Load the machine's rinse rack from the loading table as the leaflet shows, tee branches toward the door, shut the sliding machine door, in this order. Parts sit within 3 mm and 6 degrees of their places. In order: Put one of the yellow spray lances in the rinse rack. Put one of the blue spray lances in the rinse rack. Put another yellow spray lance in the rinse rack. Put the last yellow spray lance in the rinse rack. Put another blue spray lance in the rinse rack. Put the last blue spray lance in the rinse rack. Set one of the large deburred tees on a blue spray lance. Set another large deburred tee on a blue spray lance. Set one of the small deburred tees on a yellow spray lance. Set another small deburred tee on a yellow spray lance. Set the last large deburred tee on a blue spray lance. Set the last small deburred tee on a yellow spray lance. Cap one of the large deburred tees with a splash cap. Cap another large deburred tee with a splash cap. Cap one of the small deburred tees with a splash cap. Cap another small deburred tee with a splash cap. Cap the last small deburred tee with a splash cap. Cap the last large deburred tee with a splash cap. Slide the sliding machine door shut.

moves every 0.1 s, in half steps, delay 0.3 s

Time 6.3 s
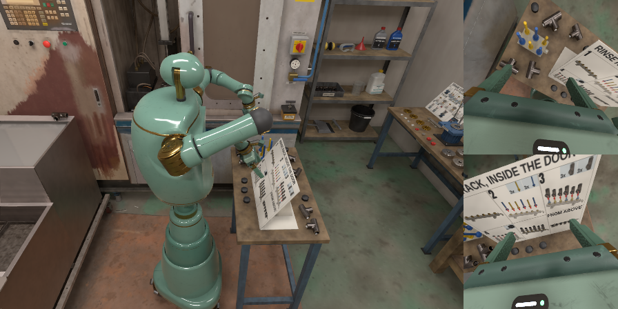C537 R540716509557582500501499400110e525622459 L537704593532594512535500407110e468653638

L532572535500506494464
L530572536502506494500
L530572534502504494500
L527566531502504494500
L522556527502504494500
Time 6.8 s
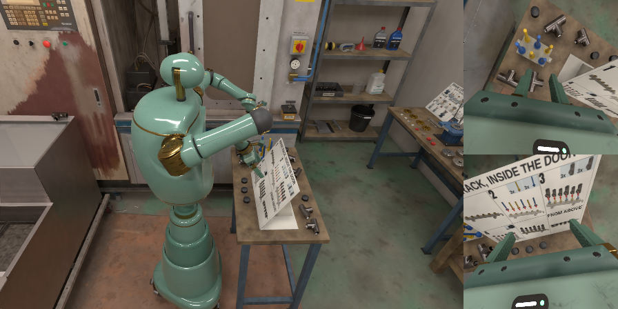C537 R540716509557582500501499400110e525622459 L546722603536593511531499405034e468656638

L515542518
L509528512
L504514506
hold
hold
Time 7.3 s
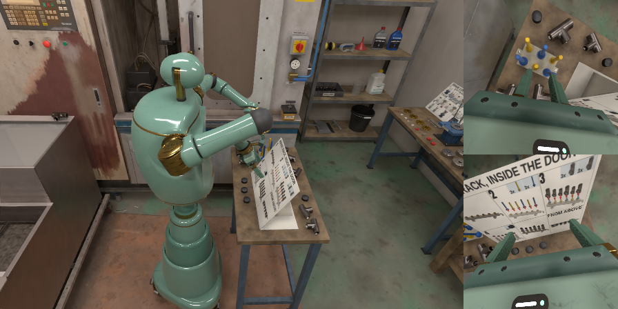C537 R540716509557582500501499400110e525622459 L552737610540591511528500404034e471661636

hold
L502510501500502500494
L507514505500504500500
L511522506500508500500
L514528507501512498500
L516534510501514498500
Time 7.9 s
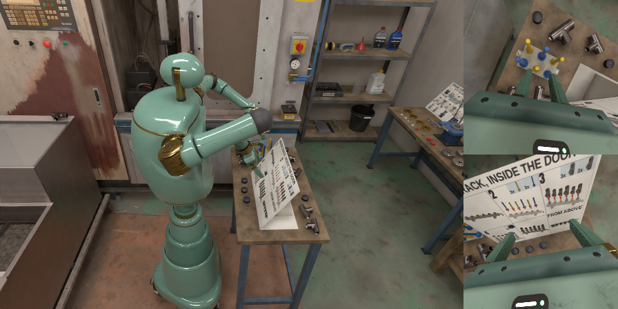C537 R540716509557582500501499400110e525622459 L553738611540591511528500404034e472662636

L516538510500512500500
L511542506500508500500
L503544503500506500500
L499546502
L499546502
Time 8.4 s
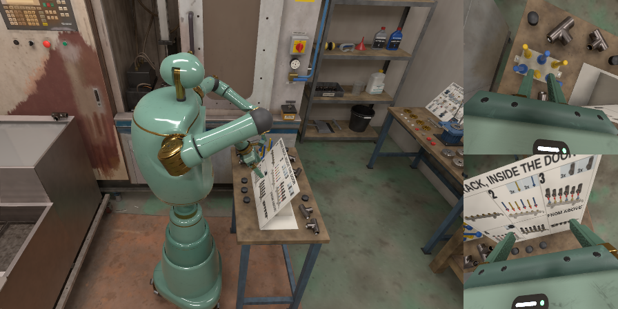C537 R540716509557582500501499400110e525622459 L556744613541591508519500402028e474665635

L500542500
L498538499
L498528499
L499520497
hold
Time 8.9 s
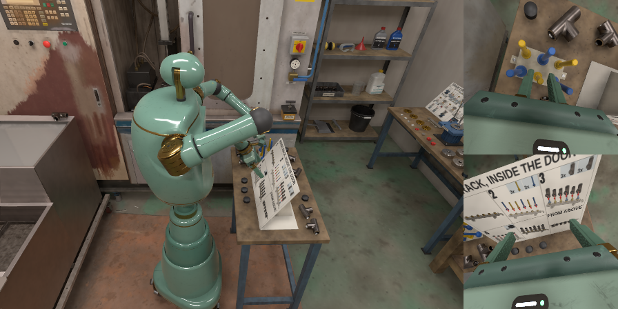C537 R540716509557582500501499400110e525622459 L558756614541591506515500401028e477669633

hold
hold
L500504500500500500472
hold
hold
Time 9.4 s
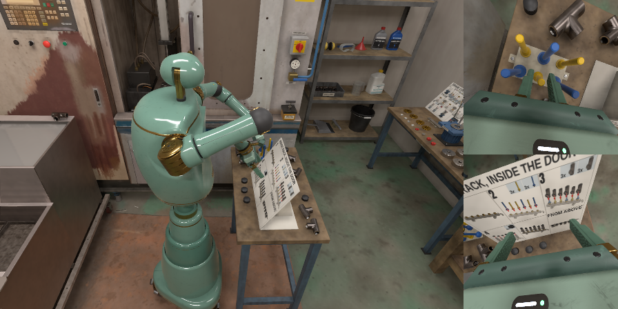C537 R540716509557582500501499400110e525622459 L557759614541591506515500401028e478671632

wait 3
L500502500
L500498500
L500490500
L500482500
L500476500
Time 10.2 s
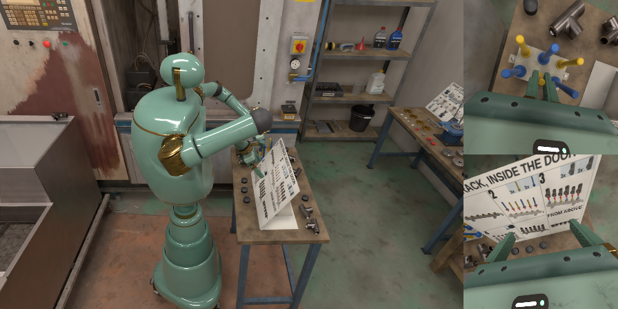C537 R540716509557582500501499400110e525622459 L557759614541591506515500401011e478671632

L498472499
L498474499
L498480499
L500488500
L500492500
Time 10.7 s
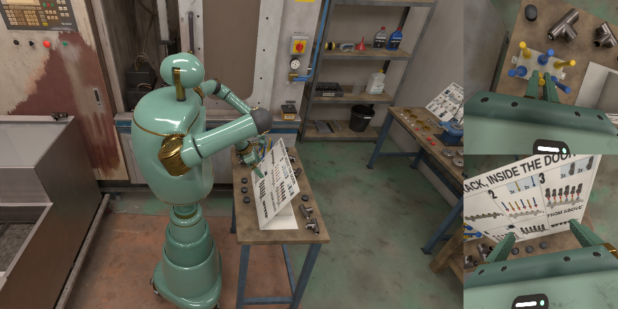C537 R540716509557582500501499400110e525622459 L558753614541591506515500401011e476668633

hold
hold
hold
L496496499
L492484499
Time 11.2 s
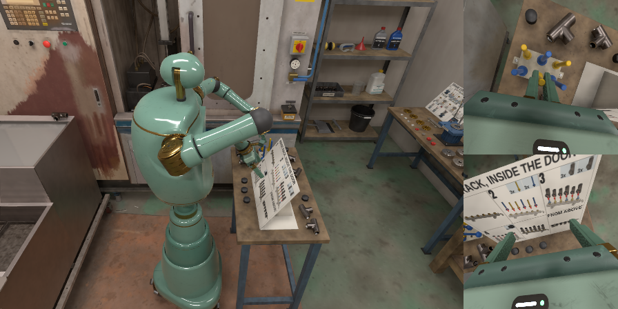C537 R540716509557582500501499400110e525622459 L557748614541591506515500401011e475666634

L484464498
L475448498
L470436496
L467430492500500500500
L469434480
L472442465500502500500
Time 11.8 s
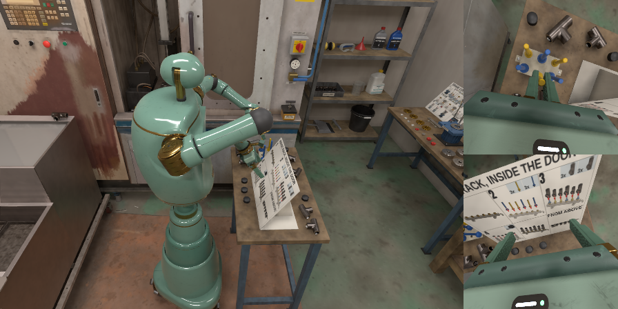C537 R540716509557582500501499400110e525622459 L555742614541591506515500401011e471662636

L476454447500504500500
L478466431500506500500
L480474420499506502500
L482476415499506502500
L483478411500508500500
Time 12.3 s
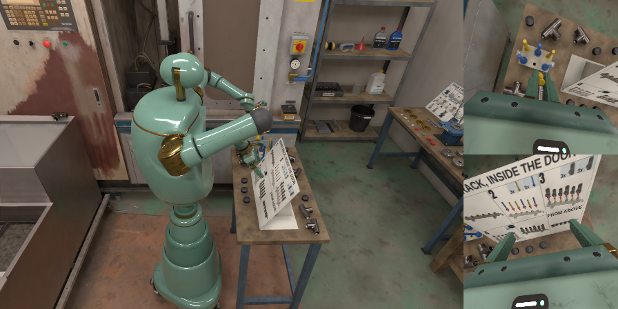C537 R540716509557582500501499400110e525622459 L547723607542591506514500401011e463654639

L481480410500508500500
L480480414500508500500
L479480416498508499500
L481482421498506499500
L484486433499504502500
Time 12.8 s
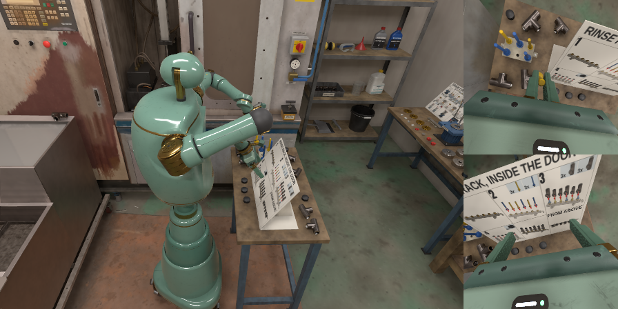C537 R540716509557582500501499400110e525622459 L542715584542591504507500400011e471658637

L490494452499504502500
L494498470
L496502488500502500500
L497504497
hold
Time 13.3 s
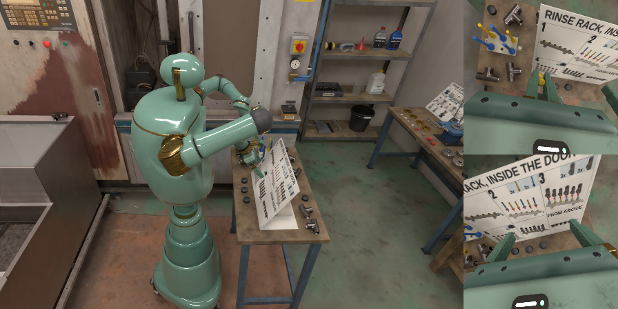C537 R540716509557582500501499400110e525622459 L537709566542591501502500400011e484662632

hold
B500500501
B501503507
B503509519
B505515534
B507521547
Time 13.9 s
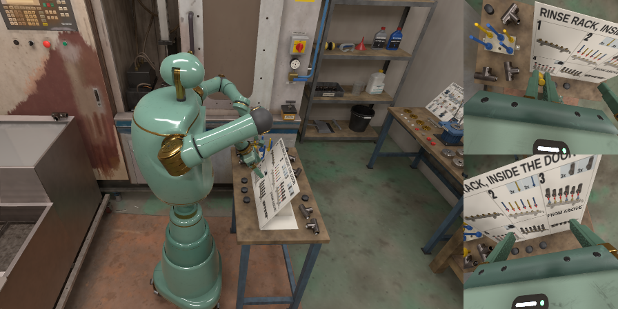C537 R540716509557582500502499400110e525622459 L537709564542591501502500400011e486662631

B508526557
B509529566
B509532572
B509533574
B510534575
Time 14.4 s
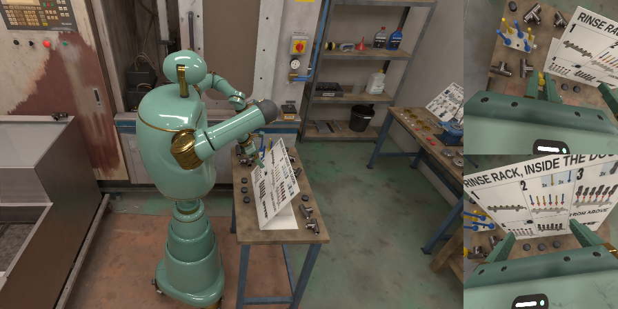C537 R540716527557582507513499401110e532622480 L531709581541591505513500401011e470662644

B510532572
B509530567
B508526557
B507521547
B505515535
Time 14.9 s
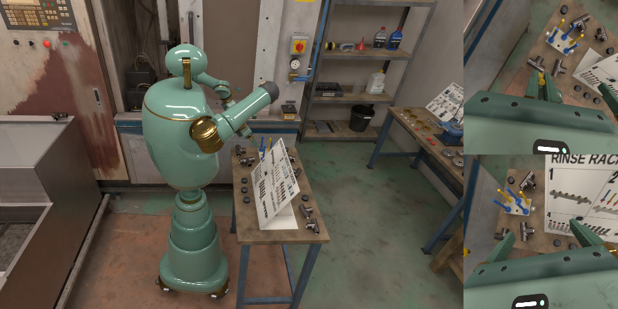C537 R534716569553582522539499408110e538622522 L510709619539591516539500408011e434662663

B503509520
hold
hold
hold
hold
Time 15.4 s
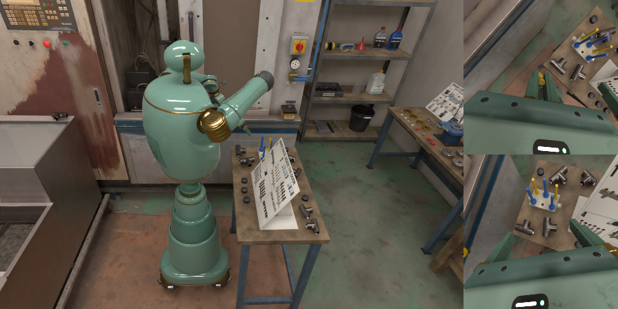C537 R523716595549582531555499416110e537622546 L491709641535591522555499416011e412662670

hold
R506506502500500500460 L500502500
R516514502499500502460
R531526503499502504460
R545534505496502505460
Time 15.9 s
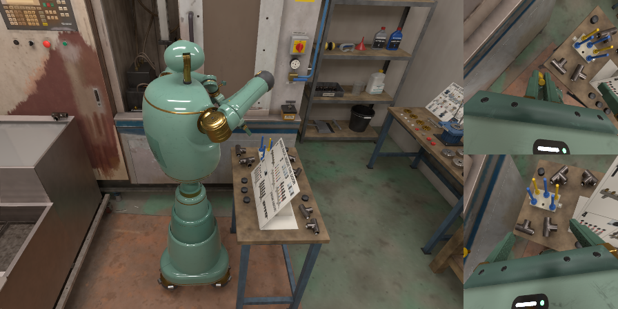C537 R523716596548582531555499416110e537622546 L490709641535591523555500417011e412662670

R556542509495502507462
R562548510495502509500
R567548509497502508500
R567548509497502508500
R563548514495502507500
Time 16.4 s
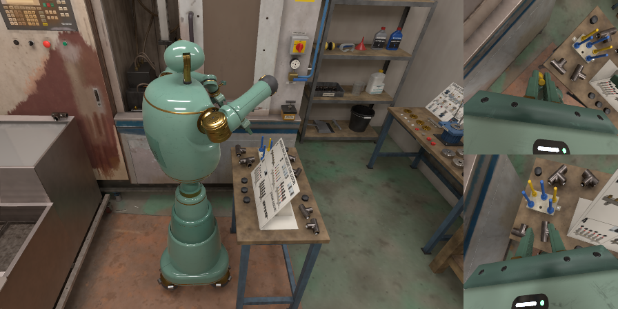C537 R532722597546584528554499416030e542627543 L491708641535591523555500417011e412662670

R560548515495502507500
R555542513497502508500e517544487
R547534511497502508500e519548481 Le500500500
R534526506
R522516504499500502500
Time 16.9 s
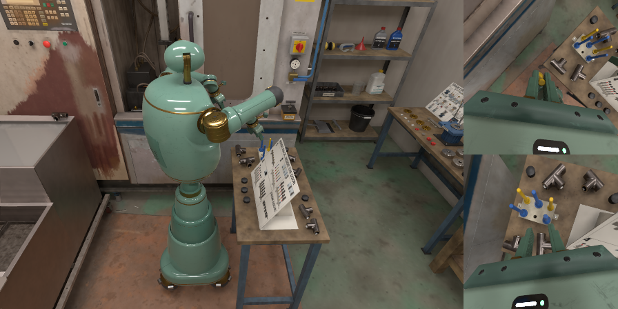C537 R550734601540589524552499415030e548637539 L491708641535591523555500417011e412662670

R506514500 L496508499
R502506501
hold
hold
R501510498
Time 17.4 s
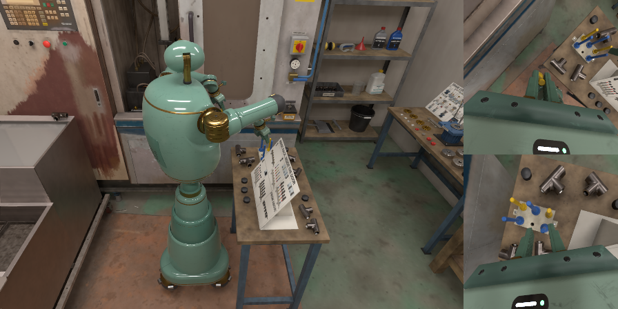C537 R558739603537591521552499414030e551645536 L491708641535591523555500417011e412662670

R501518498
R501528498
R501538498
R502548501
R501552503
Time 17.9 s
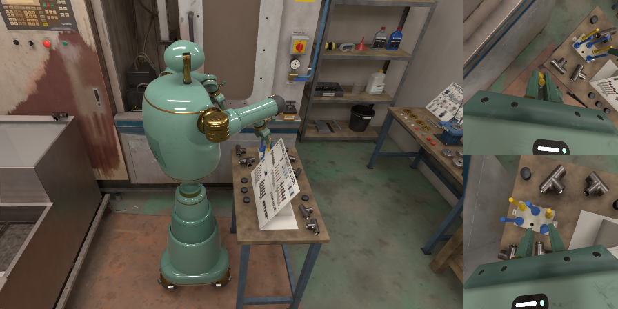C537 R558740603537590522552500414030e551646537 L491708641535591523555500417011e412662670

R500548500
R499542497
R499532497
R501522498
hold
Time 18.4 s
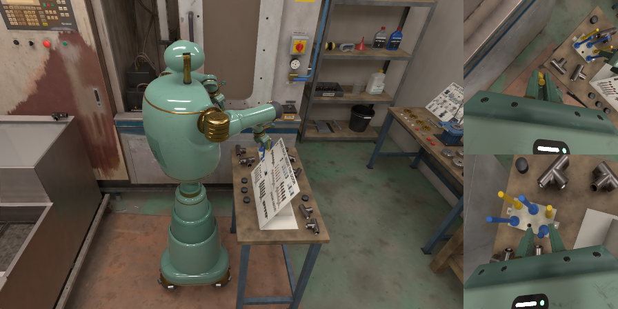C537 R558751603537591521552499414030e550654538 L491708641535591523555500417011e412662670

hold
R498504499
hold
R501506498500500500470
hold
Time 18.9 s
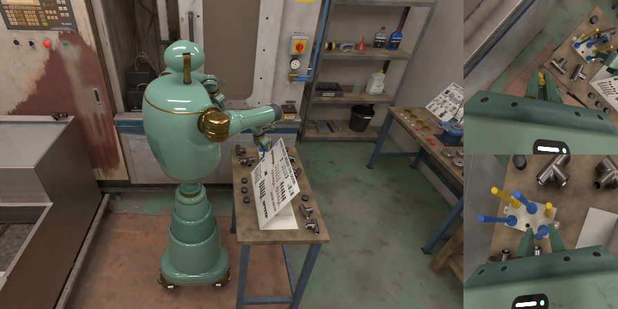C537 R558755602537590522552499414030e549658539 L491708641535591523555500417011e412662670

hold
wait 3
R498498499
R498486499
R500468500
R498454499
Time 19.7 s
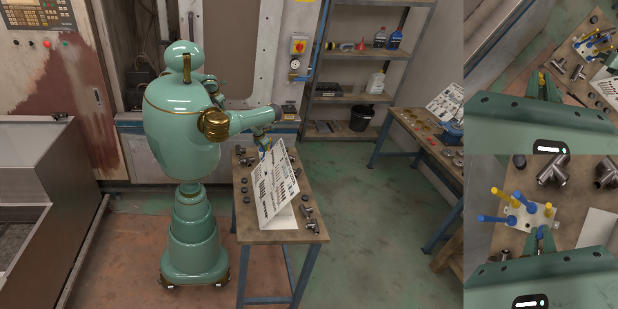C537 R558755602537590522552500414011e549658538 L491708641535591523555500417011e412662670

R491442495
R483436490
R471434485
R463436485
R461438484
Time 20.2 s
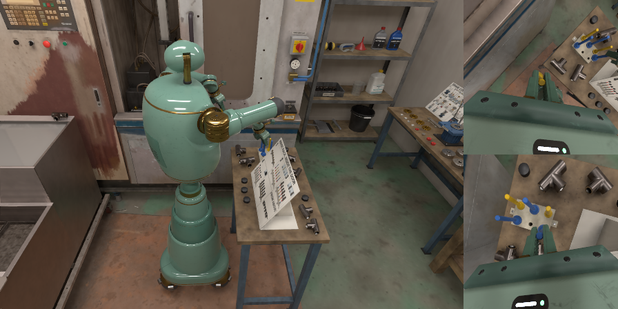C537 R557743602537590522552500414011e551649537 L491708641535591523555500417011e412662670

R462440480
R468448470500498500500
R477458458500496500500
R489468443500494500500e515466452
R497476431498492499500
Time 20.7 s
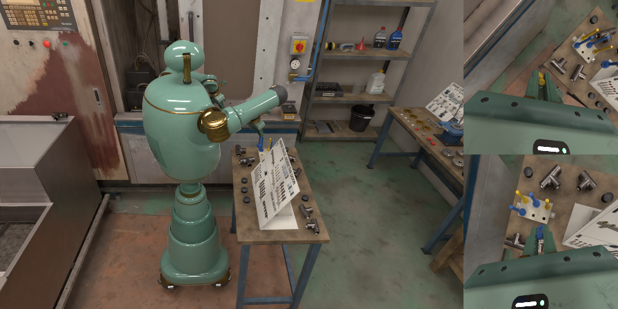C537 R548724597537590522552500415011e551633534 L491708641535591523555500417011e412662670

R502482424497490501500
R502482422499490502500
R500482422500490500500
R500482423498490499500
R501482426498490499500
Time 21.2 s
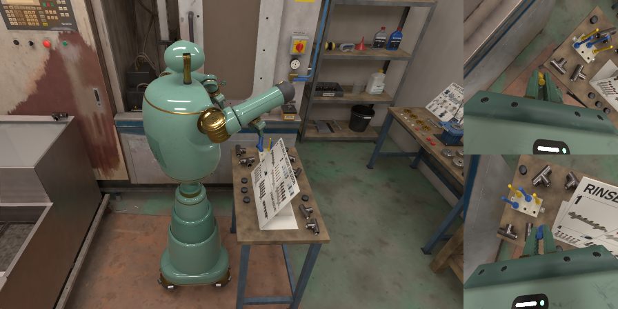C537 R546716582535590524557499418011e555622520 L491708641535591523555500417011e412662670

R501482426500490500500e508488412
R500486430500492500500e511510404
R500488441500492500500e511524409
R500494458e505522432
R502498477498496499500e501514460
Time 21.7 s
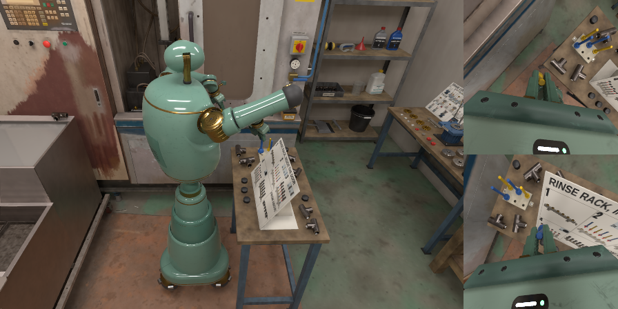C537 R546709561533590528566500425011e558616498 L491708641535591523555500416011e412662670

R500504489
hold
hold
R500506500
hold
